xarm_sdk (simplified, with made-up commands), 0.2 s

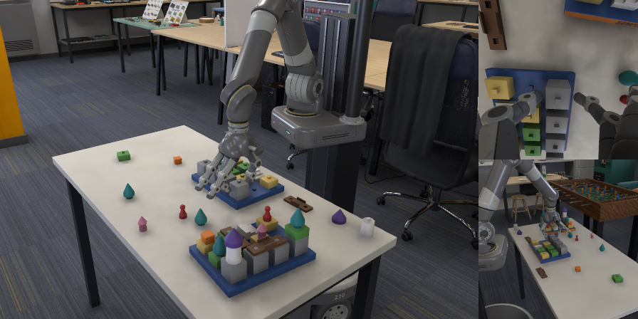R 445 309 70, 0 0 -100, 96 29 0, 58, tips 0 -41 175, 30 124 157, 0 40 178, -30 125 157. Base. Camera 854 1399 684, -32 -85 -42, -94 35 0
arm.set_servo_cartesian([444.8, 309.4, 69.6, 179.9, -0.2, 106.9])
arm.set_gripper_position(324)
arm.move_thumb(0.0, -41.4, 175.4)
arm.move_index(30.3, 124.2, 157.4)
arm.move_middle(0.0, 39.9, 177.9)
arm.move_ring(-30.3, 125.0, 156.7)
base.move(0.0, 0.0, 0.0)

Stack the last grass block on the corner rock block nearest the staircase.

arm.set_servo_cartesian([444.8, 309.2, 82.1, 179.9, -0.2, 106.9])
arm.set_gripper_position(343)
arm.move_thumb(0.0, -43.2, 175.4)
arm.move_index(30.3, 124.4, 157.2)
arm.move_middle(0.0, 41.3, 177.9)
arm.move_ring(-30.3, 124.1, 157.2)
base.move(0.2, 0.0, 0.0)
